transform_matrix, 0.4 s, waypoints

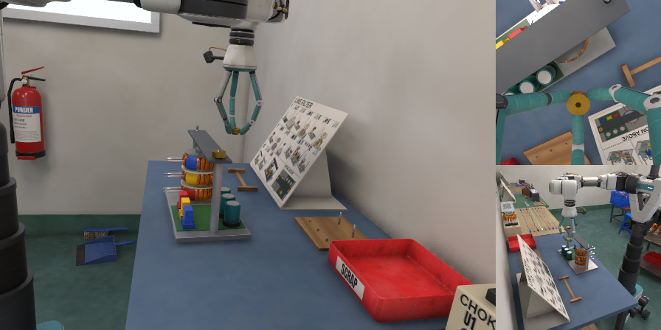R 546 -152 203, 1 0 -100, 97 25 1, 21, tips 0 -17 198, 15 8 199, -15 8 199. Base. Camera 97 -971 373, 50 82 -27, 86 -50 9
matrix: -0.252 0.968 0.006 0.546 0.968 0.252 -0.002 -0.152 -0.003 0.006 -1.000 0.203; gripper: 0.021; thumb: 0.000 -0.017 0.198; index: 0.015 0.008 0.199; middle: -0.015 0.008 0.199
base: 0.000 0.000 0.000

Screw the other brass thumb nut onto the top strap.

matrix: -0.693 0.721 0.002 0.493 0.721 0.693 0.001 -0.064 -0.001 0.002 -1.000 0.234; gripper: 0.007; thumb: 0.000 -0.006 0.195; index: 0.000 0.001 0.194; middle: 0.001 -0.001 0.193
